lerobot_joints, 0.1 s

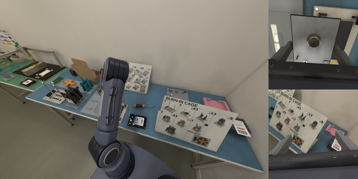R joints 75 1 3 102 56 93 33, 318 -442 341, 74 58 -35, 68 -66 33, 110. L joints -11 39 -68 113 37 39 119, 332 445 67, 1 1 -100, 22 -98 -1, 101. Torso joints 580. Camera 43 39 736, 61 34 -71, 49 -87 0
{"right_j1.pos": 75.4, "right_j2.pos": 1.2, "right_j3.pos": 2.8, "right_j4.pos": 102.1, "right_j5.pos": 56.2, "right_j6.pos": 93.5, "right_j7.pos": 32.7, "right_grip.pos": 100, "left_j1.pos": -11.0, "left_j2.pos": 39.2, "left_j3.pos": -68.1, "left_j4.pos": 112.7, "left_j5.pos": 37.3, "left_j6.pos": 38.6, "left_j7.pos": 118.9, "left_grip.pos": 92, "t1.pos": 580.3}

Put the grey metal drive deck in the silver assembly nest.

{"right_j1.pos": 75.4, "right_j2.pos": 1.3, "right_j3.pos": 2.8, "right_j4.pos": 102.1, "right_j5.pos": 56.2, "right_j6.pos": 93.4, "right_j7.pos": 32.8, "right_grip.pos": 100, "left_j1.pos": -14.2, "left_j2.pos": 40.1, "left_j3.pos": -67.6, "left_j4.pos": 114.9, "left_j5.pos": 38.4, "left_j6.pos": 36.9, "left_j7.pos": 120.8, "left_grip.pos": 80, "t1.pos": 580.4}
